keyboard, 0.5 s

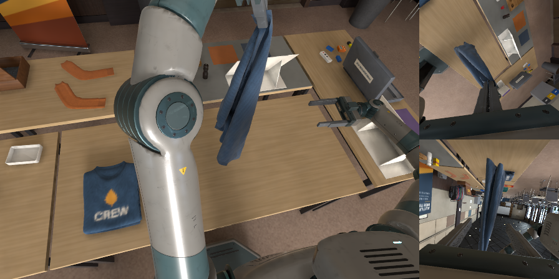R 508 736 570, -99 5 -11, 11 0 -99, 100. L 156 323 533, 41 88 24, 21 -35 91, 3. Base. Camera 1253, 6 86 50, 100 -7 0

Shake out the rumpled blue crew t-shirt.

R> a28 f17 s10 e1 L> a28 f8 s4 i5 e11 j9
